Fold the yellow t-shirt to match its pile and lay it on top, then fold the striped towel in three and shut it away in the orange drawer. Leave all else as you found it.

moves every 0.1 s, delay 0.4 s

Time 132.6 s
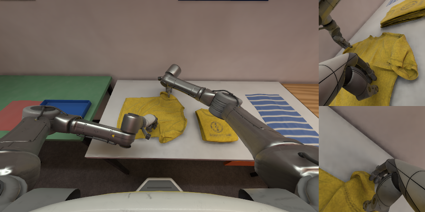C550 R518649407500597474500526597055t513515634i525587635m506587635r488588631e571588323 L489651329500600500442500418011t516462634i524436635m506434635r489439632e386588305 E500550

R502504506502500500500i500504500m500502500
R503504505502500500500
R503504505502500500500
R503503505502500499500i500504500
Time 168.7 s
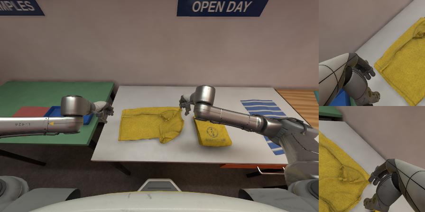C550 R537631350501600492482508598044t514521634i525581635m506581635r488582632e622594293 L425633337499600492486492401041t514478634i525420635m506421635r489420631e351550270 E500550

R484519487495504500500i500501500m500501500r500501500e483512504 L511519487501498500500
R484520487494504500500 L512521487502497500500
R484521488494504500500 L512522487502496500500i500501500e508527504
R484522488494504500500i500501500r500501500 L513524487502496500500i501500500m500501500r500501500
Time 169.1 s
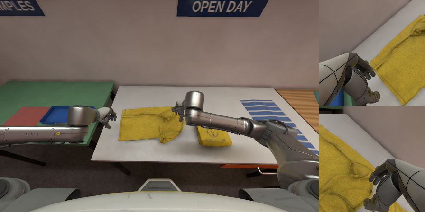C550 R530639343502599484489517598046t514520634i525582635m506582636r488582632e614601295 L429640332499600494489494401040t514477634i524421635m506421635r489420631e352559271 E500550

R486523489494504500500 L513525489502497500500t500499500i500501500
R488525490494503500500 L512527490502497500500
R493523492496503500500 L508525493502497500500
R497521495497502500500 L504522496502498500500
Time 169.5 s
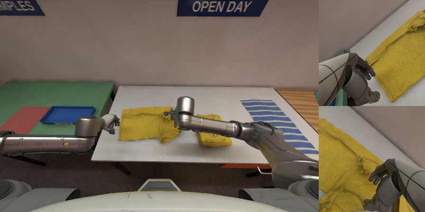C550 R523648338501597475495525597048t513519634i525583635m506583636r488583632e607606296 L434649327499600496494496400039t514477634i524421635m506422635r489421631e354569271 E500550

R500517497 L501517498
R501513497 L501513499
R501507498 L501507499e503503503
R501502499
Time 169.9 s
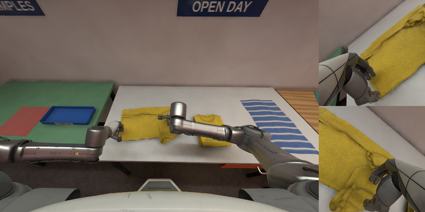C550 R518658334500594467500533594048t513519634i525583635m506583636r488584632e601612294 L438660324500600499499499400038t514476634i525422635m506422635r489422631e358582271 E500550

hold
hold
R501499498 L501499499
R501499497
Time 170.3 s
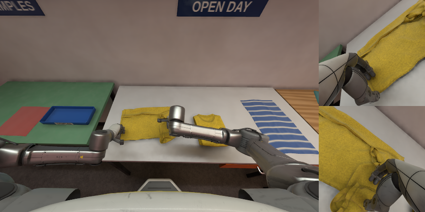C550 R517664333499594466500534594048t513519634i525583635m506583636r488584632e600614292 L438666324500600500499500400038t514476634i525422635m506422635r489422631e360586270 E500550

R501500495 L501500500
R501500493 L501501500
R501500492 L501501499
R501499492 L501501499
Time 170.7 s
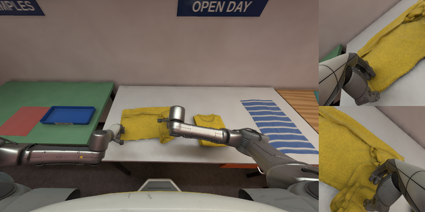C550 R517664333499594466500534594048t513519634i525583635m506583636r488584632e600614292 L438666324500600500499500400038t514476634i525422635m506422635r489422631e359586270 E500550

R501500491 L501501499
R501500491 L500501499
R502500491e502498500 L500501499
R502499491e502498500 L501501499
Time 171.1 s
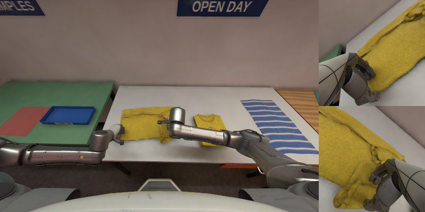C550 R517664331499594466500534594048t513519634i525583635m506583636r488584632e601615291 L438667324500600500499500400038t514476634i525422635m506422635r489422631e360586270 E500550

R501499492500500499500 L501502499
R501500492
R501500492 L501501499
R501500492 L501501499
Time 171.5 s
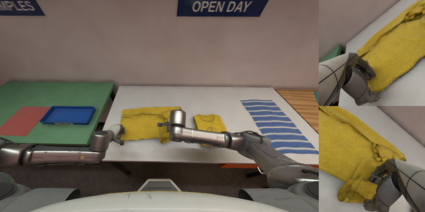C550 R518664327499594466500534594048t513519634i525583635m506583636r488584632e602616290 L438668324500600500499500400038t514476634i525422635m506422635r489422631e360586270 E500550

R501499494
R501499496
hold
Lm500499500
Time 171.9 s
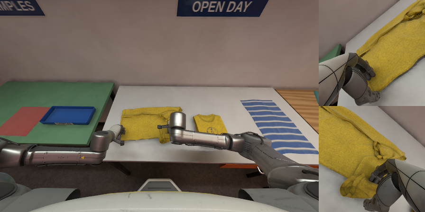C550 R518664324500594466501534594048t513519634i525583635m506583636r488584632e602616289 L438669324500600500499500400038t514476634i525422635m506423635r489422631e360587270 E500550

Li501500500
hold
Ri500499500 Lt500498500i500501500m500501500r500502500
R500500499502500500500 L501500500i499500500m501500500r500504500
R500500498503500500500t500501500m500499499r500499500 L501500501t501493499i499503500m500501500r500505500
R500500498504500500500t500503500i500499500r500496500 L501500502t500498500i500502500m500502500r500502500
R501499498504500500500t500508500i500496500m500497500r500494500 L500500503t501496500i500504500m500504500r500504500
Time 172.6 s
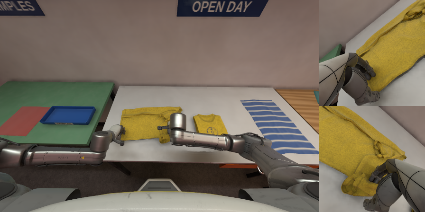C550 R518664323500594466501534594048t513519634i525583635m506583636r488584632e602617288 L438669324500600500499500400037t514476634i525423635m506422635r489422631e360587270 E500550

R501499498504500501500t500501500i500499500m500500501r500498500 L500500503i501504500m500504500
R501500499504500501500t500505500i500497500m500498500r500497500 L500500503t501496500m500504500r500505500
R500500499504500500500t500498500i501500500m500499500r500502500 L501500502t501496500i500503500m500504500r500504500
R500501498504500500500i500499500r500501500 L501500502i500503501m500503501r500505500
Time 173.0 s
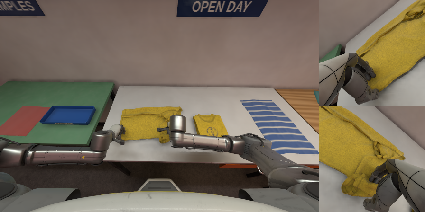C550 R518665323500595470501530595045t514520634i525582635m506582635r488582632e602617287 L438669325500600500499500400030t515472634i524425635m506425635r489426631e360587271 E500550

R500501498504500500500m500499500 L501500503500499500500t501497500i500503501m500503501r500504500
R501500499504500500500t500500501i500499500m500499500r500499500 L501500503t501497500i500503500m500504500r500505500
R501500499504500500500t500504500i500498500r500496500 L500500502t501497500i500504500m500504500r500504500
R501501499504500500500t500501500i500499500m500499500r500498500 L500500502t501496500i500504500m500504500r500505500
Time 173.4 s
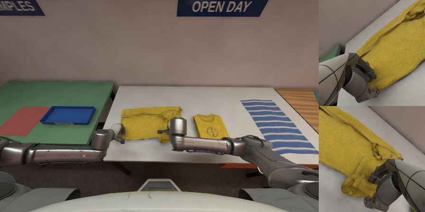C550 R518665323500597476500524597040t514523634i525580635m506580635r488580632e603618286 L438669326500600500499500400021t516468634i525431635m507430635r489432631e360587271 E500550

R501501499504500500500t500503499i500499500m500499500r500497500 L500500503m500504500r500505500
R501501499504500500500t500501500i500499500m500499500 Lt501496500i500504500m500504500r500506500
R500501501504500500500t501504500i500496500m500495500r500495500 L500500501t501496500i500503500m500504500r500506500
R500501503503500500500i500496500r500495500 Li500503501m500504501r500506500
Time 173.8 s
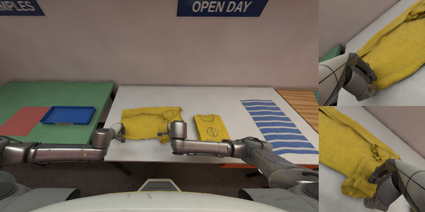C550 R518665323500598481500519598038t514524634i525578635m506579635r488578632e603619284 L438669327500600500500500400013t516465634i525436635m507435635r489437632e361587272 E500550

R500501507503500501500t501504500i500496500m500495500r500494500 Lt501496500i500504500m500504500r500505500
R501501510503500501500t500503500i500496500m500495500r500494500 Lt501496500i500504500m500504500
R501501507t500503500i500496500m500495500r500494500 Lt501495500i500506500m500505500
Rt500503500i500496500m500495500r500494500 Lt501494500m500505500
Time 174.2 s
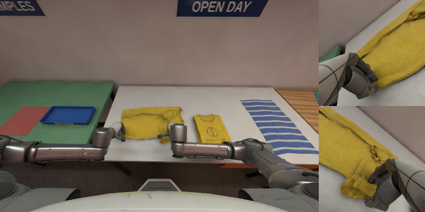C550 R518666324500599487501513599033t515526634i525576635m506576635r488574632e604620283 L438669329500600500500500400004t517461634i525441635m506440635r489444632e361587272 E500550

Rt501503500i500496500m500495500r500494500 Lt500498500i500506499m500506500
Rt501503500i500496500m500495500r500494500 Lt501489496i499506498m500503498
Rt501504500i500496500m500495500r500494500 Lt502480493i497510496m499506497
Ri500496500m500495500r500494500 Lt503473490i496513495m499507496
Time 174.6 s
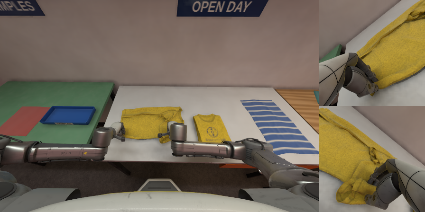C550 R518667327499599489500511599024t515530634i525571635m506570635r488567632e604619283 L438669329500600500500500400000t517460635i525444636m507444636r489448632e361587272 E500550

Rt501504500i500496500m500495500r500494500 Lt503474491
Rt501504500i500495500m500495500r500494500 Lt503475491
Ri500495500m500495500r500494499 Lt503475491
Rt501504500i500495500m500495500 Lt503475491
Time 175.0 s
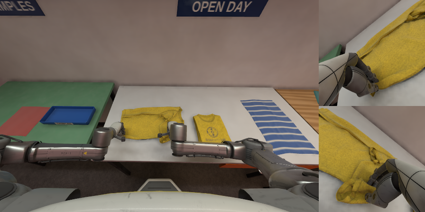C550 R518666327499599490500510599014t516534634i525566635m506564635r488560632e604619283 L438669329500600500500500400000t517459635i525445636m506445636r489448632e361587272 E500550

Rt501504500i500495500m500495500 Lt503475491
Rt501504500i500495500m500494500 Lt503475491
Rt501504500i500494499 Lt503475490
Rt501506500i500494499m500496499 Lt503475490
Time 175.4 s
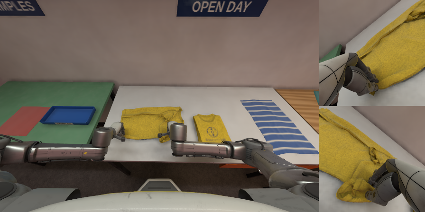C550 R518666327499599490500510599005t516538634i525560635m506558636r488552631e604619283 L438669329500600500500500400000t517459635i525446636m506446636r489448632e361587272 E500550

Rt501507500 Lt503475490
Rt501510497i498495498m500495497 Lt503475490
Rt502519493i497490496m499493496 Lt503475490
Rt503526490i496486494m499491495 Lt503475490
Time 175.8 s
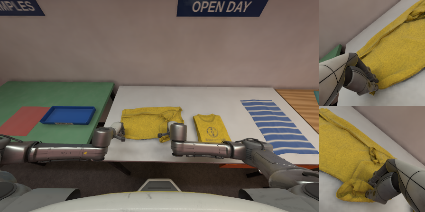C550 R518666327499599490500510599000t517539635i525556636m507554637r488551631e604619283 L438669329500600500500500400000t517458636i525446636m506446636r489448632e361587273 E500550

Rt503525490 Lt503475490
Rt503525491 Lt503475490
Rt503525491 Lt503475490
Rt503525491 Lt503475490
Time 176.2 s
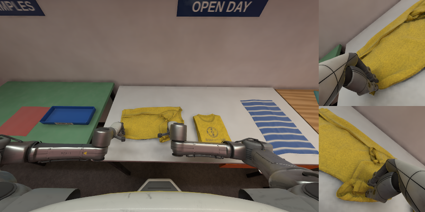C550 R518666327499599490500510599000t517540635i526555636m507554636r488551631e604619283 L438669329500600500500500400000t517459636i525446636m506446636r489448632e361587273 E500550

R501498499t503524491 Lt503475490
R501496499t503524491 L500499499t503475490
R501493498t503524491e500496505 L500497499t503475490
R501489498500500499500t503524491 L500495500t503475490
R502486498t503524491 L500493500t503475490
R502484499t503524491 L500492500500501500500t503475490
R503483500t503524491 L500492501t503475490
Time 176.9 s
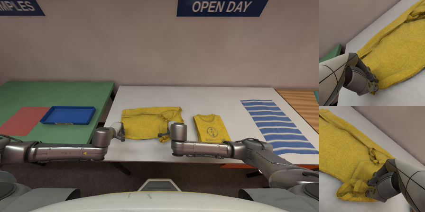C550 R518666327499599490500510599000t517541635i527554636m507554637r488551631e604619283 L438668328500600500500500400000t517458635i525446636m506446636r489448632e361587272 E500550

R504482503t503524491 L500491502499500500500t503475490
R504482505t503524491 L500491503498500500500t503475490
R504483507t503524491 L500492504498500500500t503475490e500490509
R504485509t503524491 L500493504t503475490
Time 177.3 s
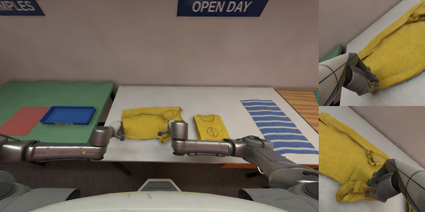C550 R518661327500599490501510599000t517541635i527554636m507554637r488551631e604618285 L438666329500600500499500400000t517458635i525446636m506446636r489448632e360586272 E500550

R503488510t503524491 L500494504498500500500t503475490
R503490511499500500500t503524491e501490511 L500495505t503475490
R503491513t503524491 L500496506498500500500t503475490
R503492515499500500500t503524491 L500496506498500500500t503475490
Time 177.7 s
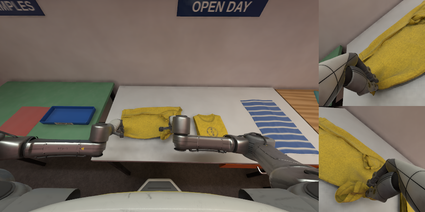C550 R520653329500599490501510599000t517541635i527554636m507554637r488551631e605615288 L438663330500600497499497400000t517458635i525446636m506446636r489448632e360582274 E500550

R503493517499500500500t503524491 L500496506498500500500t503475490
R503495518499500500500t503524491 L500497506498500500500t503475490
R502496517499500500500t503524491 L500498506498500500500t503475490
R501498517499500500500t503524491 L500499506498500501500t503475490
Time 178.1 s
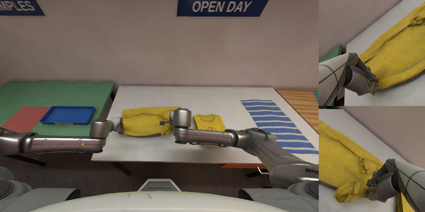C550 R521649334500599489501511599000t517541635i527554636m507554637r488551631e605612292 L437661332500600495499495400000t517458635i525446636m506446636r489448632e360580277 E500550

R501501516499500500500t503524491 L500500506498500501500t503475490
R501503517499500500500t503524491 L501500506498500500500t503475490
R501504516499500500500t503524491 L501500506498500500500t503475490
R501504516499500500500t503524491e497494508 L500501505498500500500t503475490
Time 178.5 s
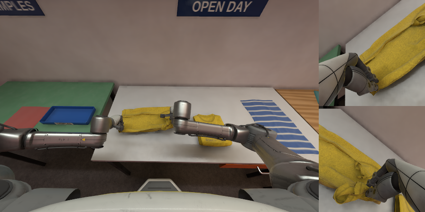C550 R521647341501599487500513599000t517541635i527554636m507554637r488551631e605609295 L437661335500600492499492400000t517458635i525446636m506446636r489448632e360578279 E500550

R501505515499500501500t503524491 L500502504498500500500t503475490
R501506515t503524491 L500502504t503475490
R500507514t503524491 L501502504499500500500t503475490
R501508514500500500500t503524491 L500502504498500500500t503475490
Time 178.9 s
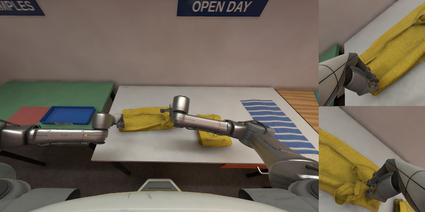C550 R522649349501599484501516599000t517541635i527554636m507554637r488551631e603607298 L437661338500599488499488401000t517458635i525446636m506446636r489448632e361577281 E500550

R501509513t503524491 L500502504t503475490
R501509512t503524491 L500502503499500500500t503475490
R501509510t503524491 L500502502499500500500t503475490
R501508508t503524491 L501502501t503475490
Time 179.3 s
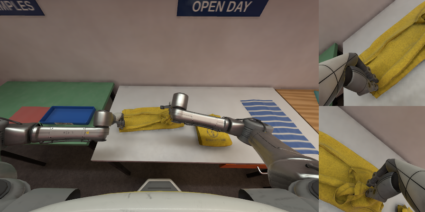C550 R521652356500599483500517599000t517541635i527554636m507554637r488551631e602606300 L437662340500599486499486401000t517458635i525446636m506446636r489448632e362577283 E500550

R501506505t503524491 L501501501499500500500t503475490
R501503503t503524491 L501500500t503475490
Rt503524491 Lt503475490
R501500499t503524491 Lt503475490
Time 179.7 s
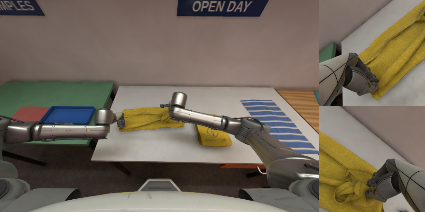C550 R522656361501598482500518598000t517541635i527554636m507554637r488551631e600606301 L437664341500599484499484401000t517458635i525446636m506446636r489448632e363577284 E500550

Rt503524491 Lt503475490
Rt503524491 Lt503475490
Rt503524491 Lt503475490
Rt503524491 Lt503475490
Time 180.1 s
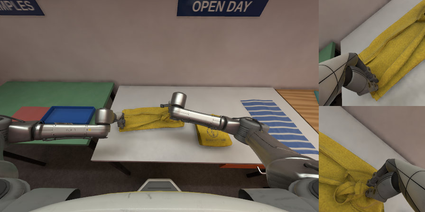C550 R522657363500598483500517598000t517541635i527554636m507554637r488551631e599606301 L437664342500598483499483402000t517458635i525446636m506446636r489448632e364577284 E500550

Rt503524491 Lt503475490
R501500500t503524491 L501500500t503475490
R501502500501500500500t503524491 L500500500501500500500t503475490
R500503500502500500500t503524491 L500500501502500500500t503475490
R500504500503500500500t503524491 L500501501502500500500t503475490
R501504500503500500500t503524491 L501502501502500500500t503475490
R501505500503500501500t503524491 L501501502503500501500t503475490
R501505501503500501500t503524491 L500501502503499501500t503475490
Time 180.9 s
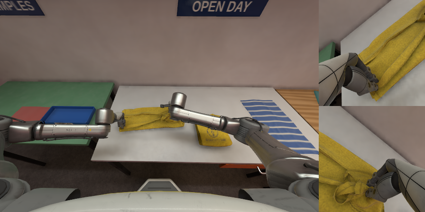C550 R522658363500599483500517599000t517541635i527554636m507554637r488551631e599607301 L437664342500599483499483401000t517458635i525446636m506446636r489448632e364578284 E500550

R501505501503500500500t503524491 L500501502503499500500t503475490
R501505500503500500500t503524491 L500501502503500500500t503475490
R501504500t503524491 Lt503475490
R501502500502500500500t503524491 L501500500502500500500t503475490
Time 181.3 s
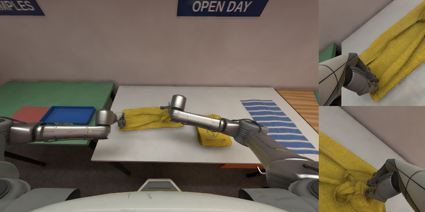C550 R522660364500599487501513599000t517541635i527554636m507554637r488551631e599608299 L437665343500599486499486401000t517458635i525446636m506446636r489448632e364579284 E500550

R500501500t503524491 L501500500t503475490
Rt503524491 Lt503475490
Rt503524491 Lt503475490
R501499499t503524491 Lt503475490
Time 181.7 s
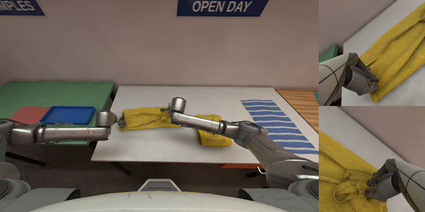C550 R522663364500600490501510600000t517541635i527554636m507554637r488551631e599610298 L436666345500599490500490401000t517458635i525446636m506446636r489448632e364581283 E500550

Rt503524491 Lt503475490
Rt503522492i495489496m499492496r500501500 L501499500t503477491i497512495m500506497
R501499501t501514495i497496498m500498497r500505501e499496504 L501499502t501486495i498505498m500501498r500496500
R501499503t501506498i498500499m500501498r500506500 L501499504t501494498i499500499m500499499r500495500
R501499505t500499499i500509501m500507499r500509500 L500499504t500501499i500491501m500494500r500491500
R501500504t500502499i499502499m500502499r500504500 L501499504t501497499i501494501m500498500r500497500
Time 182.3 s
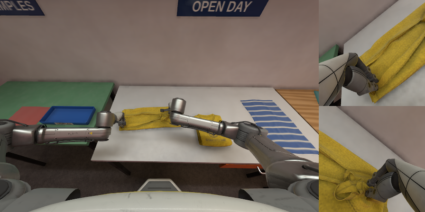C550 R522663365500600492500508600000t517541635i527554636m507554637r488551631e599610298 L436666345500600491500491400000t517458635i525446636m506446636r489448632e364581283 E500550

R501499504t500498500i499504499m500505500r500505500 L501499504t500499498i501492498m500495500r500495500
R501499503i500501499m500502500 L501499503t500498499i501491500m500499500r500499500e503498506
R500499504t499494500i500505500m500505500r500505500 L500499503t500502499i501489499m500496500r500496500
R500499504t500497500i500502500m500502500r500502500 L500498504t500502500i500498500m500499500r500499500
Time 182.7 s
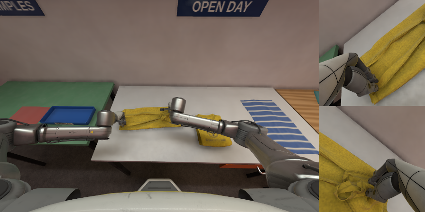C550 R522663366500600492500508600001t517542634i525560636m507559635r488559631e599609299 L436666347500600491500491400000t517460635i524444636m507442635r489442632e364581283 E500550

R500499504t499495500i500504500m500504500r500505500 L501499504t499505500i499500499m500496500r500496500
R501499503t499494500i500506500m500507500r500507500 L501499503t499507501i499498500m500493500r500493500
Rt499491500i500510500m500510500r500510500 Lt498510500i500493500m500490500r500490500
Rt498489499i500511500m500511500r500511500 Lt498511500i500490500m500489500r500489500
